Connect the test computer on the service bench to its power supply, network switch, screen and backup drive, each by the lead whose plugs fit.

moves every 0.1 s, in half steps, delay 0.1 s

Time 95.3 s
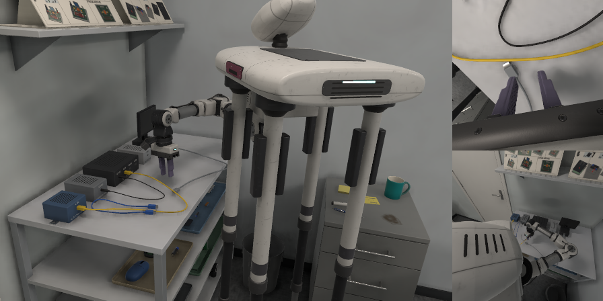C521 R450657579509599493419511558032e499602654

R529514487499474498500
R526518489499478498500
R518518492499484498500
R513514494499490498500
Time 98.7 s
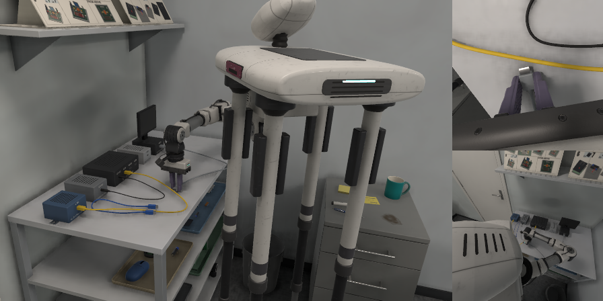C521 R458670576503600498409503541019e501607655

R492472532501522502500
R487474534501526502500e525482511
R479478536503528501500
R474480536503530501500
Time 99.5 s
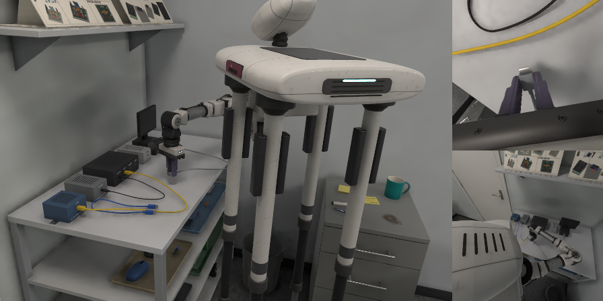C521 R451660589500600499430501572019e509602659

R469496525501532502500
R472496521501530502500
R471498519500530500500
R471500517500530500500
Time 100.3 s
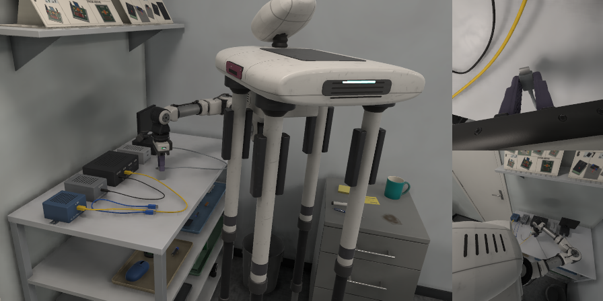C521 R439659598500600500468500595019e507602658

R470504516500530500500
R469504514500530500500
R466502513501530502500
R463504510501530502500
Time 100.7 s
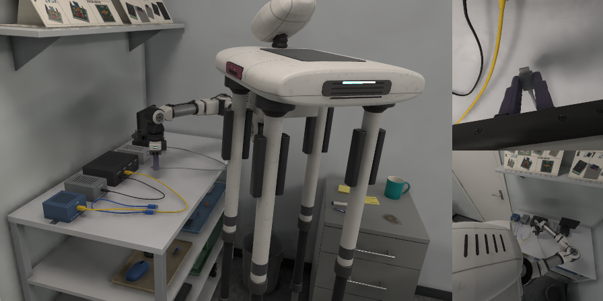C521 R433660601500600500489500599019e504602657

R459508512500532500500e475496489
R456512513500534500500
R451516513500534500500
R448518510499530498500
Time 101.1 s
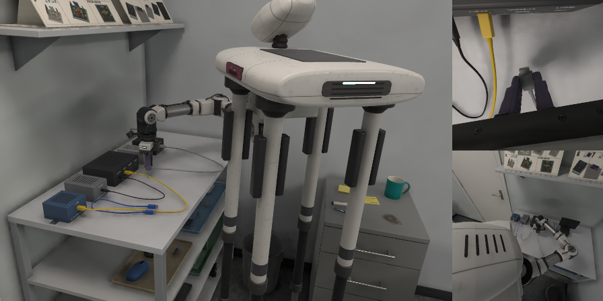C521 R425661604500600500512500599019e499602655

R450516511499518498500
R457510511500508500500
R466504508
R474502505
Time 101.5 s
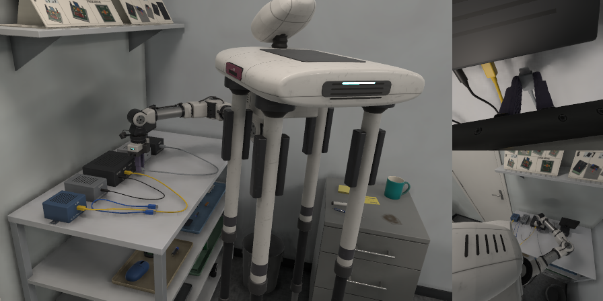C521 R414664606501600500526500597019e493604651

R486500502
hold
hold
hold
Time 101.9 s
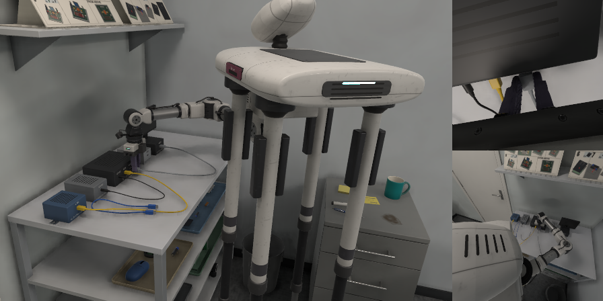C521 R411665607501600500526500596019e490604649

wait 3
R498500501
hold
R496500502501502497500
R495500502
R493500503
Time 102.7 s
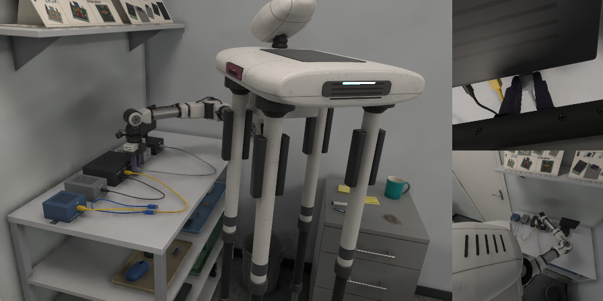C521 R411665607501600500527500596019e490604649

R492500501
R494500501
hold
R496498502
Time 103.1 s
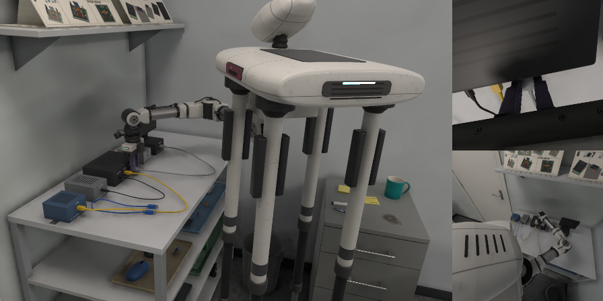C521 R410665607502600500527499596019e489604648

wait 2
R496498502
R495498502
R492498501
R490498502
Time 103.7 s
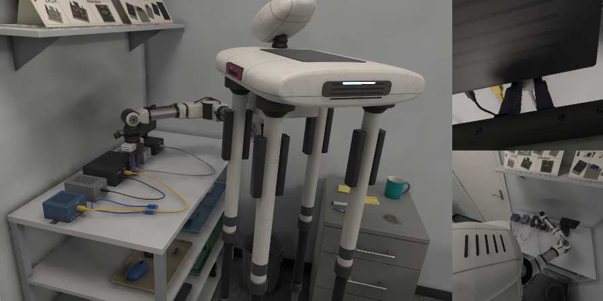C521 R409665607503600500527499596019e488604648

R488500503
R488500503
R486500504
R485500505
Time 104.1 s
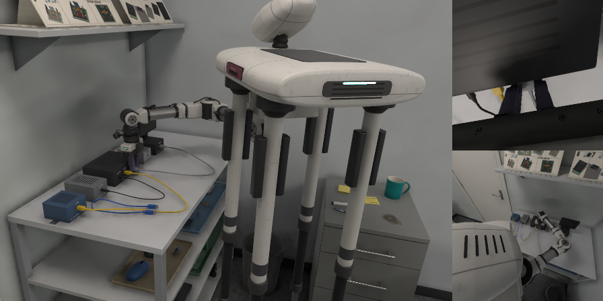C521 R409665607503600500527499596019e488605647

R485500505
hold
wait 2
R495498502
R496498502e503490503
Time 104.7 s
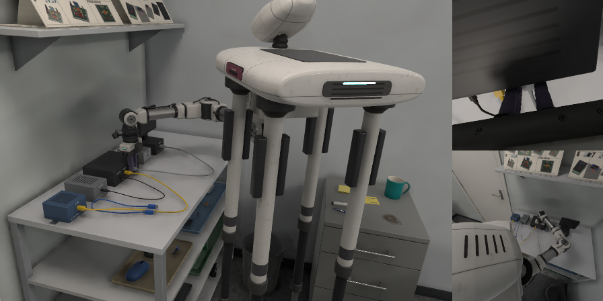C521 R408665608503600500527499596019e487605647

R498498501
R500498500
hold
hold
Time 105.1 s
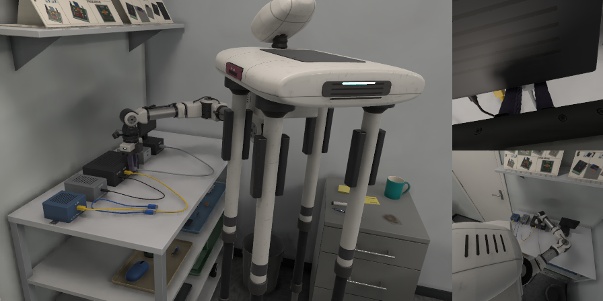C521 R408665608502600500527499596019e487604647

R500498500501498502506
hold
R500498500500500500515
R498498501500500500513
hold
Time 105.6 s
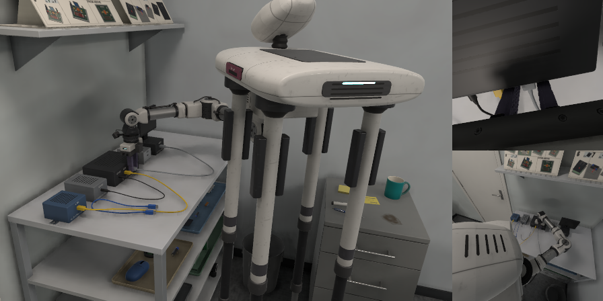C521 R408665608502600500527499596033e488603647

hold
hold
hold
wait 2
R504480498
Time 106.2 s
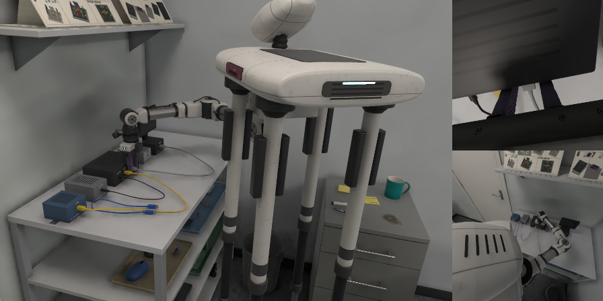C521 R407665608502600500527499596032e488603647

R506460499499500503500
R511454495500500504500
R518462486499498503503
R526472464500496500500
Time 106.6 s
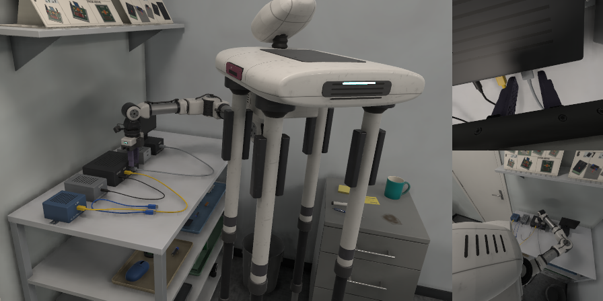C521 R409658607500600500527500596032e489601649

R534478443500494500497e500486500
R538484424500492500500
R540486412500490500493e484486488
R540492403499490498500
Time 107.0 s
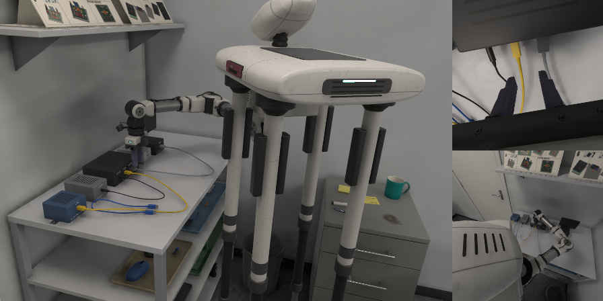C521 R416653594499600500522500598035e489598649

R538492404499490498495
R537496411500492500500
R538502418500494500500e472496477
R536506418500494500500
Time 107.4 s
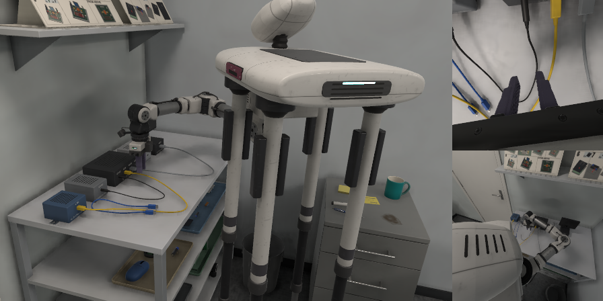C521 R424652575499600501516499599026e484598644

R533508417499494498500
R533510417499494498500e463504466
R536512418498494501496
R536514423498494501500
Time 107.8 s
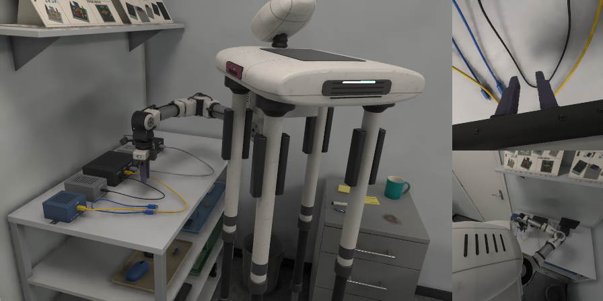C521 R431653558500600501512499599026e477598638

R534518428500494500500e467506460
R526522440500494500506
R523526453500494500500
R516526467
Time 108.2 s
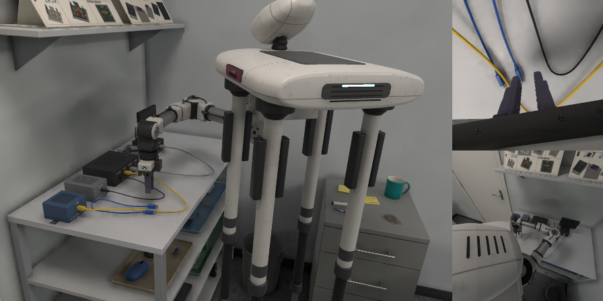C521 R437658545499600501507499600021e470599630

R514526476499496498500
R506516489
hold
R500500500
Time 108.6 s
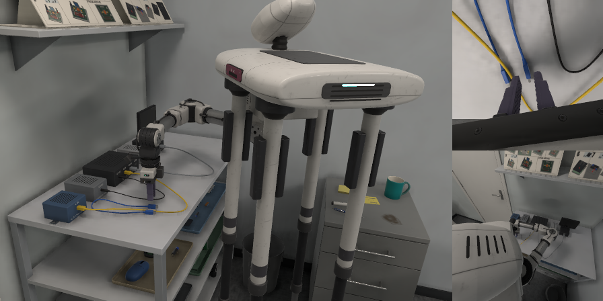C521 R440662540500600500505500600021e467602627

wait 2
R500504500500500500503
R498510501500498500497
R497518499
R497522499500498500500
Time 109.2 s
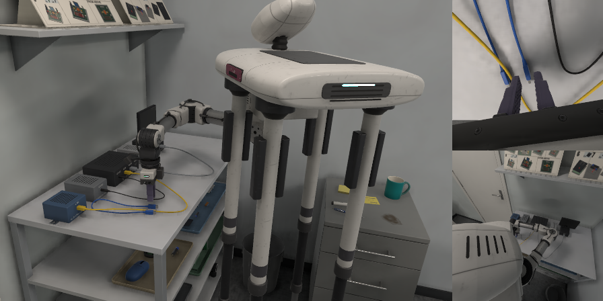C521 R439663540500600500504500600024e467602627

R497524499500498500500
R497526499
R499526498500498500500
R500524500
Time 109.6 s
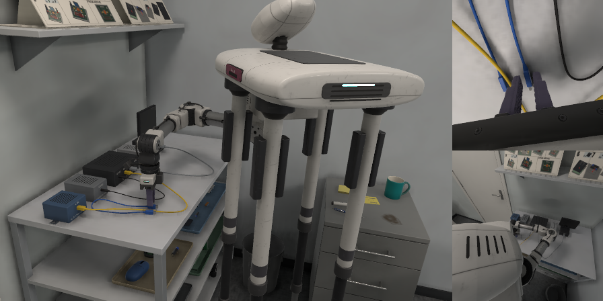C521 R439668540500600500503500600018e467605626

R501518502
R499512503
hold
hold
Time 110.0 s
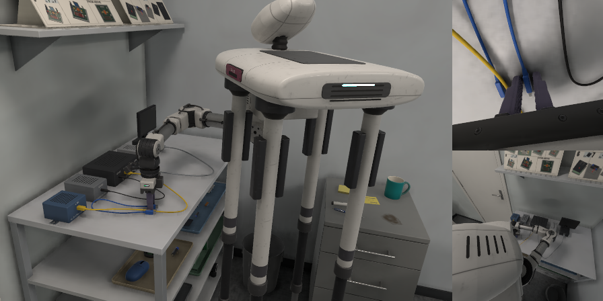C521 R439672540500600500503500600018e467607626

hold
R500500500500500500482
hold
hold
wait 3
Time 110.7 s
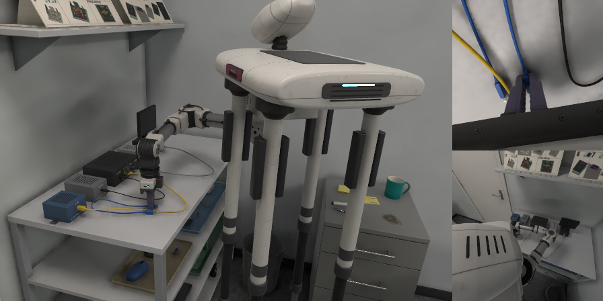C521 R439672540500600500503500600008e467608626

hold
hold
hold
R500490500
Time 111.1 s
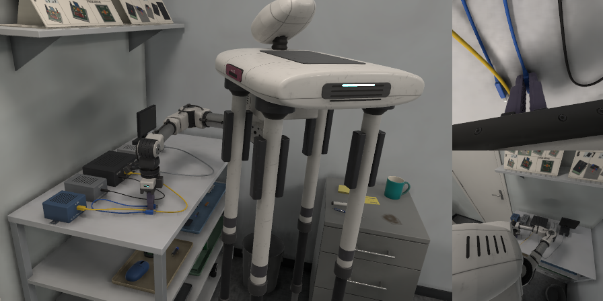C521 R439672540500600500503500600007e467608626

R500478500
R500464500e499476503
R500456500
R496448500
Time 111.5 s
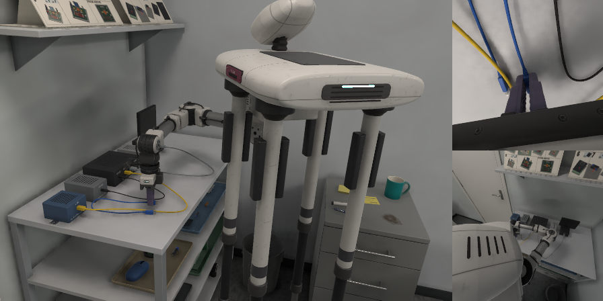C521 R439667540500600500503500600007e467605626

R495444502
R495448504500498500500
R496448506500496500500e503470503
R497448508500494500500
